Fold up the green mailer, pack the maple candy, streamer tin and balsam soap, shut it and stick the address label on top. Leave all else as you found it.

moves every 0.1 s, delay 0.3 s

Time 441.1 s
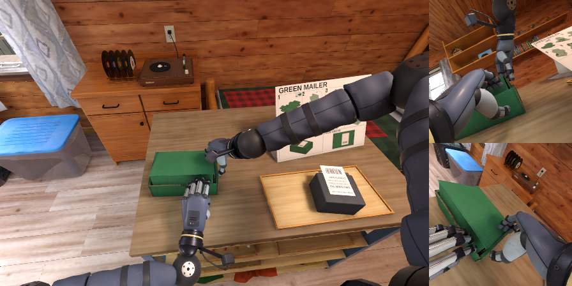C546 R497633348485599497451495587058t515509624i521581626m505584625r487585622l472587609e583541319 L492642327519548585505586450052t515486624i521420625m504419626r488418622l473418609e408622253 E488546

R498509497496503495500i500504500m499500501e492505504 L492486492r500503500
R499509498497502497500i500506500e494507503 L492486492m500502500
R500510498497502497500i500505500m500500501e495509503 L492487491
R500510498497502497500i500503500e495510503 L492486492
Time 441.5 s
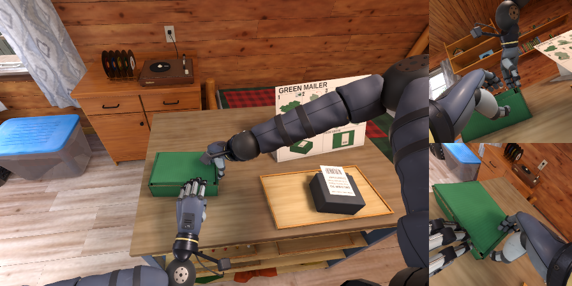C546 R497635347492599494456502590056t515509624i521578625m504583625r487585622l472587609e581543321 L489636324519548585505586450051t515486624i521420625m504420625r488419622l473418609e404621251 E488546

R500510498e497509502 L494490494
Re499507501
hold
Rm501500501 L500500501
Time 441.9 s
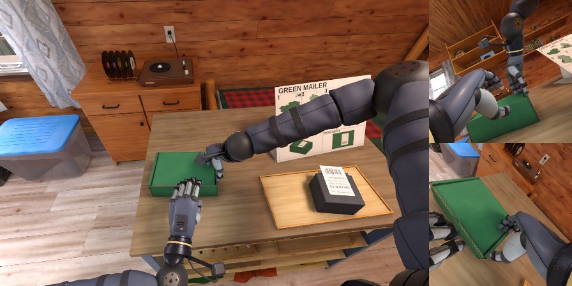C546 R497637347495600492458505591059t515509624i521584625m504583625r487585622l472587609e579545322 L485630320519548585505586450051t515486624i521420625m504421625r488420622l473418609e399619249 E488546

hold
Rt500501500m500499502r500499500 Lt500499500r500501500l500502500
R501495498497500500500t500510500i500491500m500491501r500491500l500492500e506503498 L495491500t500491500i500509500m500509500r500509500l500510500
R503474498499498502500t500512500i500488500m500489501r500488500l500489500e518495492 L486476499499500500500t500488500i500512500m500512500r500512500l500513500
R505462501503495505500t500511500i500488500m500488500r500488500l500490499 L476470500496502502500t500489500i500512500m500512500r500512500l500511500
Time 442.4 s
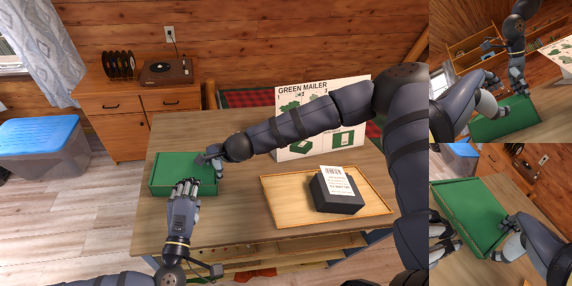C546 R497637347495600493458504591059t515509624i521584625m504583624r488585621l472587609e579546322 L485629320519548585505586450051t515486624i521420625m504421625r488420622l473418609e398618249 E488546

R507466501508491508500t500503500i500494500m500494500r500495500l500497500 L469474503492504504500t500492500i500504500m500505500r500506500l500505500
R508475501510489510500t500503500i500496500m500497500r500496500l500496500 L465480506490506506500t500498500i500504500m500504500r500504500l500503500
R509482502511488510500t500503500r500498500 L465485509489506506500t500498500m500502500e461456496
R510485503511488510500i500497499m500498499 L466488511488506506500i500502500m500501500l500501500
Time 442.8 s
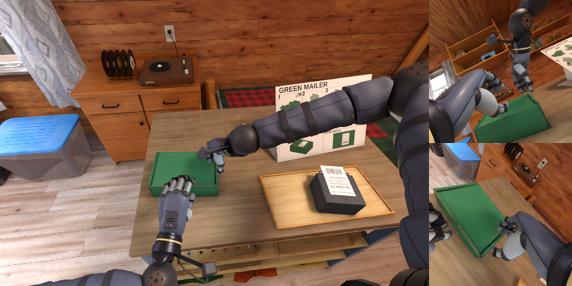C546 R498628345492599494455502589038t515520624i521573626m504573626r488573622l473576609e585544318 L479622319519551584504585447029t515476624i521432625m504432625r488431622l473431609e391614247 E488546

R510487502511488510500t500508498i500495499m500497499 L467489511487506506500t501490498i500505499m500503499
R510487502511489511500t500501500i500501500m500499500 L466490509487506506500t500498500i500501500m500501500
R509486502511489511500m500501500 L466490509488507506500t501493498i500504499m500502499
R509486502511488511500 L466489510488507507500t500504501i500498500m500499500
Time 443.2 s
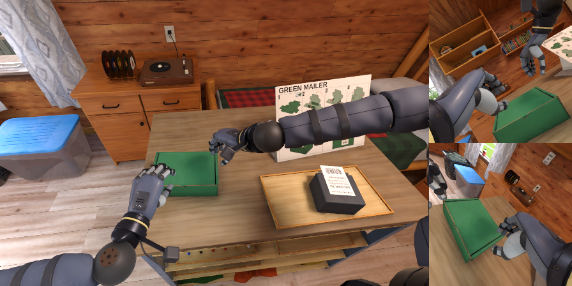C546 R501619347478597507442481579031t515523625i521569625m504570625r488570621l473572609e600546311 L465615323521565573492575435022t515472624i521435625m504435625r488435622l473433609e375596246 E488546

R509487503511488511500i500501500m500501500 L466489511488506507500i500498501m500499501
R510488503511489510500 L466490510487506506500
R510487503511489510500 L466490510487506506500e491459491
R509487502511488510500 L467490510487506506500e494461495
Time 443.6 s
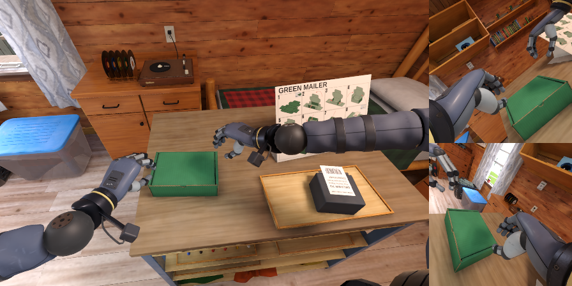C546 R504613348461591517434460563029t515525624i521569625m504569625r488570621l472572609e611552302 L450612326520579558478561424014t516466623i521438624m504437624r488435622l473433609e365577241 E488546

R509488503510489510500 L467490510488506506500e497464497
R510489503510489510500 L469490510488506505500e500464501
R509489503510489510500 L469490510488505505500e502466504
R508490503509491509500 L474491508490505505500e503475505
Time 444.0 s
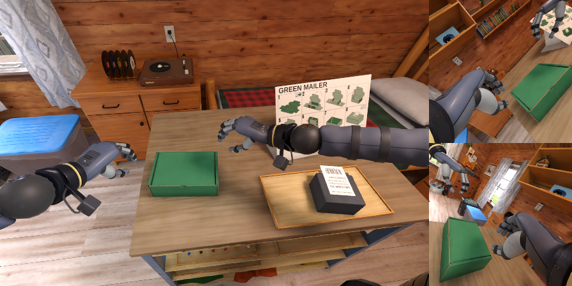C546 R507607350445580523432441543030t515525624i521569625m504569625r488570621l472572609e618561293 L436608330517590540466544417020t515471624i521436626m504436626r488435622l473433609e361560237 E488546

L486495504e502488503
R500498501
R499499500
R500500500500500500500
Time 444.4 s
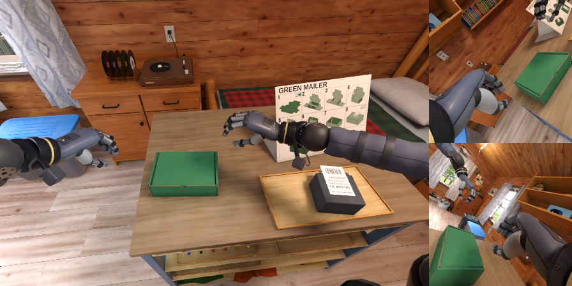C546 R511602351431568525436427524030t515525624i521569625m504569625r488570621l472572609e620570287 L423604333512596524457527414020t515471624i521436626m504436626r488435622l473433609e361547237 E488546

R500500500
L501500500
hold
L501500500
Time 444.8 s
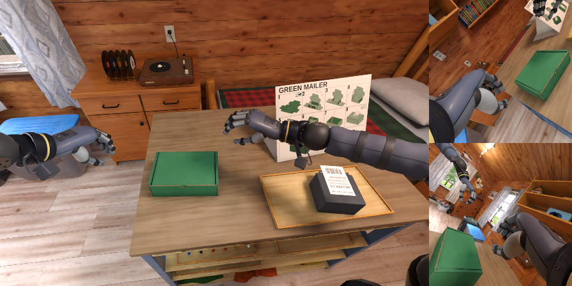C546 R511601351430567525437426522030t515525624i521569625m504569625r488570621l472572609e620570287 L422603334512597523456526414020t515471624i521436626m504436626r488435622l473433609e361546237 E488546

hold
hold
hold
B500500503
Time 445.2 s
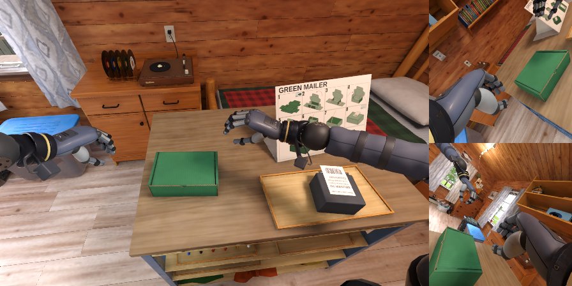C546 R511601351430567525437426522030t515525624i521569625m504569625r488570621l472572609e620570287 L422604334512597523456526414020t515471624i521436626m504436626r488435622l473433609e361546237 E488546

B499500509
B497500517
B495500526
L499500498 B494500533
R499499499 B494500541
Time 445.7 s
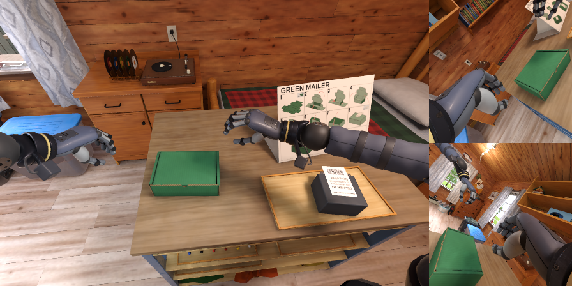C546 R511601351430567524437426522030t515525624i521569625m504569625r488570621l472572609e620570286 L422604333512597523456526414020t515471624i521436626m504436626r488435622l473433609e361546238 E487546

L499500499 B493500547
R499500500 B491500554
B490499559
B490499565
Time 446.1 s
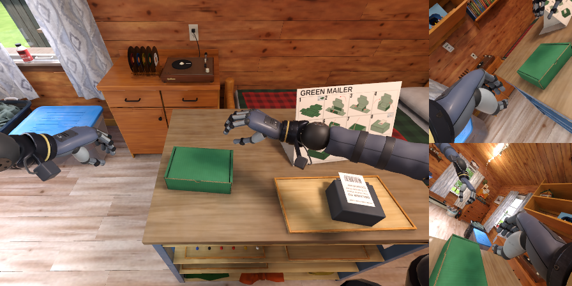C546 R511601351430567525437426522030t515525624i521569625m504569625r488570621l472572609e621570286 L422604333512597523456526414020t515471624i521436626m504436626r488435622l473433609e361546240 E487546

R499500499 L499499499 B489499570
R499500500 B488499574
B487499578
L500500499 B487499580
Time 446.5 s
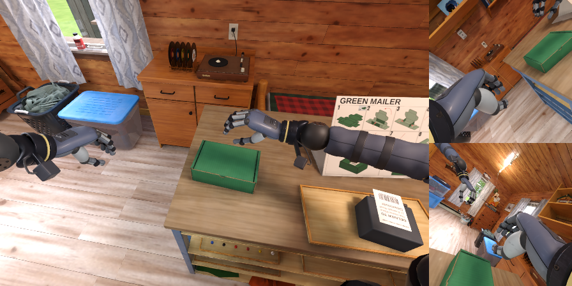C546 R510601351430567525437426522030t515525624i521569625m504569625r488570621l472572609e622570285 L422604333512597523456526414020t515471624i521436626m504436626r488435622l473433609e362546241 E487546

B486499583
B486499585
B486499586
R500500500 B486499585
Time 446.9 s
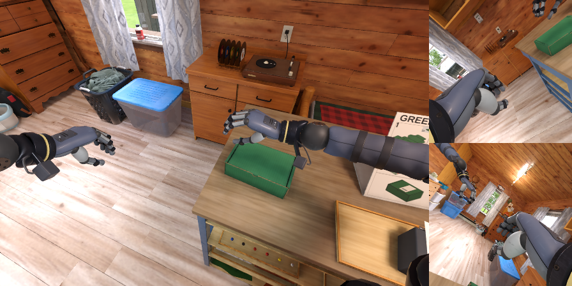C546 R510601351430567524437426522030t515525624i521569625m504569625r488570621l472572609e622570285 L422604333512597523456526414020t515471624i521436626m504436626r488435622l473433609e362546242 E488546

B486499585
B487499584
B487499582
B487499578
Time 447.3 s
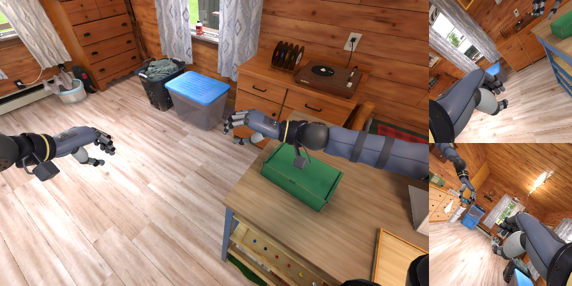C546 R510601351430567524437426522030t515525624i521569625m504569625r488570621l472572609e622570284 L422604333512597523456526414020t515471624i521436626m504436626r488435622l473433609e362546242 E488546

B488499575
B489499571
B489499566
R501500500 B490499560
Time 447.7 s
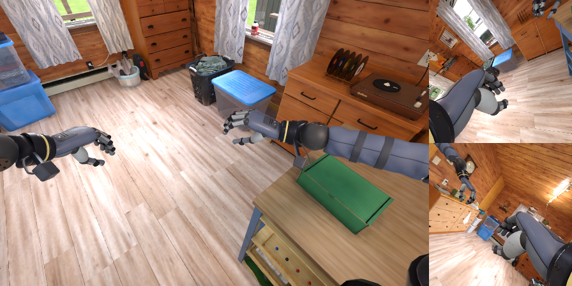C546 R510601351430567524436426522030t515525624i521569625m504569625r488570621l472572609e622570285 L422604333512597523456526414020t515471624i521436626m504436626r488435622l473433609e362546241 E488546

B491499554
L501499500 B492499548
R501500500 B493499542
B495499535
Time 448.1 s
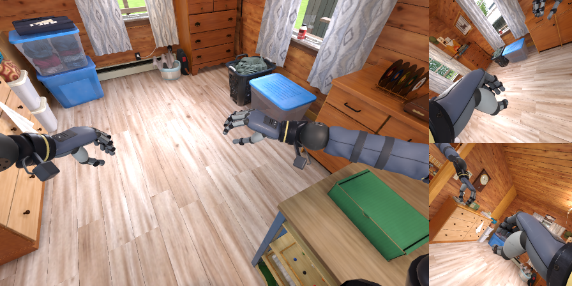C546 R510601351430567525436426522030t515525624i521569625m504569625r488570621l472572609e621570286 L422604333512597523456526414020t515471624i521436626m504436626r488435622l473433609e362546240 E488546

L501500501 B496499527
B497499519
B498499511
R502500500 L502500500 B498499503
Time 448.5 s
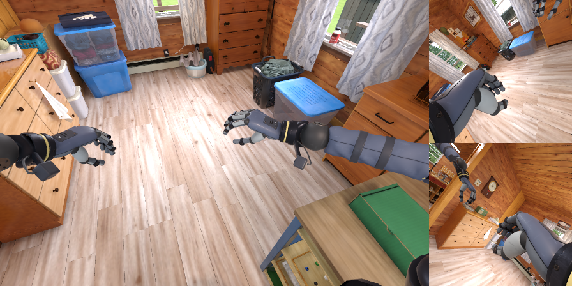C546 R510601351430567525437426522030t515525624i521569625m504569625r488570621l472572609e621570287 L422603333512597523456526414020t515471624i521436626m504436626r488435622l473433609e361546239 E488546

B493499494
L501500500 B484500483
B473500471
R503498496 B463501460
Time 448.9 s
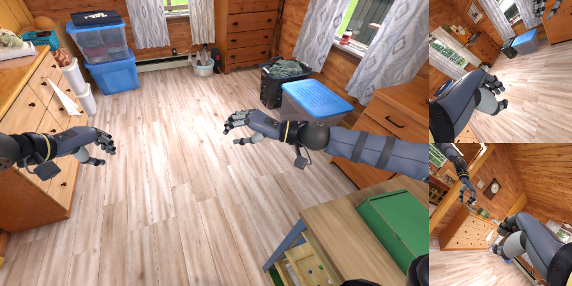C546 R511601351430567525436426522030t515525624i521569625m504569625r488570621l472572609e620570288 L422604333512597523456526414020t515471624i521436626m504436626r488435622l473433609e361546237 E488546

L502497497 B455502450
L502498498 B447503442
R501499499 B440504437
B435504434
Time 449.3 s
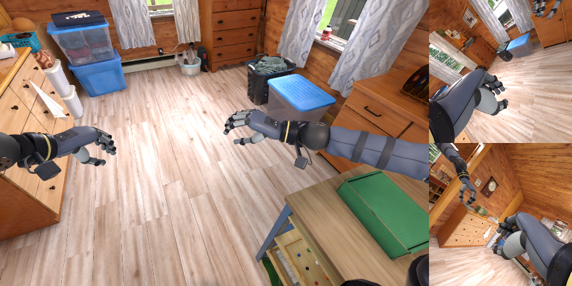C546 R511601351430567524436426522030t515525624i521569625m504569625r488570621l472572609e618570291 L422604333512597523456526414020t515471624i521436626m504436626r488435622l473433609e360546237 E488546

L500499498 B432505431
B430505429
B430505430
B432505433
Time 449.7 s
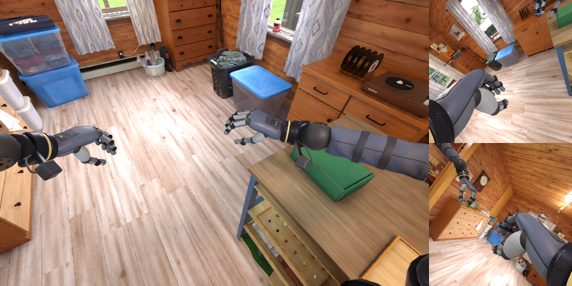C546 R511601351430567524437426522030t515525624i521569625m504569625r488570621l472572609e617570293 L422604334512597523456526414020t515471624i521436626m504436626r488435622l473433609e360546237 E487546

B436505436
B441504442
B447503450
B454503458
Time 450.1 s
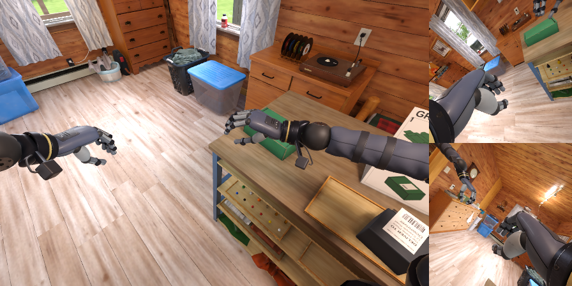C546 R511601351430567525437426522030t515525624i521569625m504569625r488570621l472572609e617570294 L422603334512597523456526414020t515471624i521436626m504436626r488435622l473433609e359546238 E487546

L498501501 B463502465
R498501502 B473502476
L498501502 B483501486
R497502503 L497502502 B494501494
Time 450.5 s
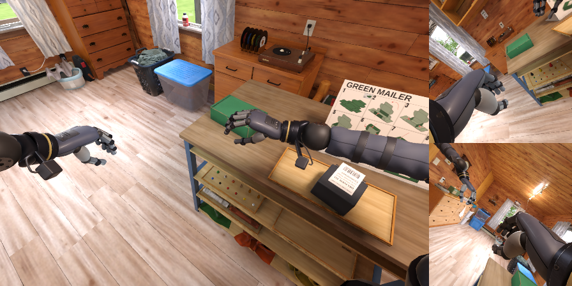C546 R511601351430567525437426522030t515525624i521569625m504569625r488570621l472572609e618570291 L422603334512597523456526414020t515471624i521436626m504436626r488435622l473433609e360546239 E487546

B506501491
B519501478
R501501503 L501501503 B531500460
B542499444
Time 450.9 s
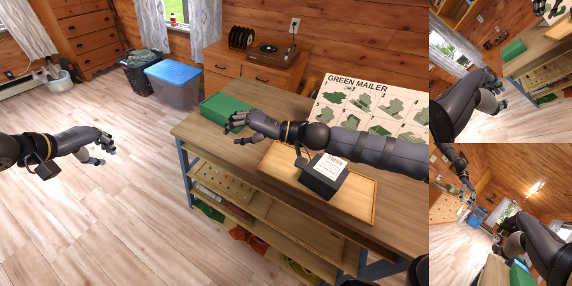C546 R511601351430567525437426522030t515525624i521569625m504569625r488570621l472572609e620570288 L422603334512597523456526414020t515471624i521436626m504436626r488435622l473433609e361546238 E487546

R503502504 L503501505 B550498433
B557497427
R501501501 B561496421
L501500500 B563495419
